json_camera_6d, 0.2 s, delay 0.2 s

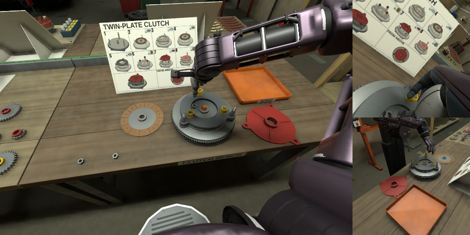R 65 -96 507, 2 62 78, 1 -79 62, 13, tips 13 21 105, 13 57 106, 5 36 62, -8 34 55, -18 33 50. Base. Head -13 52. Camera 1342, 0 -62 -79
{"arm": {"position": [0.065, -0.096, 0.507], "rotation": [-1.000, 0.003, 0.018, 0.009, -0.785, 0.619], "gripper": 0.013, "thumb": [0.013, 0.021, 0.105], "index": [0.013, 0.057, 0.106], "middle": [0.005, 0.036, 0.062], "ring": [-0.008, 0.034, 0.055], "little": [-0.018, 0.033, 0.050]}, "base": [0.000, 0.000, 0.000], "head": [-0.231, 0.907]}

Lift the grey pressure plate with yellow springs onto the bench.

{"arm": {"position": [0.057, -0.094, 0.505], "rotation": [-0.956, 0.248, -0.156, -0.290, -0.739, 0.608], "gripper": 0.013, "thumb": [0.013, 0.021, 0.105], "index": [0.013, 0.057, 0.106], "middle": [0.005, 0.036, 0.062], "ring": [-0.009, 0.034, 0.054], "little": [-0.017, 0.033, 0.050]}, "base": [0.000, 0.000, 0.000], "head": [-0.231, 0.907]}
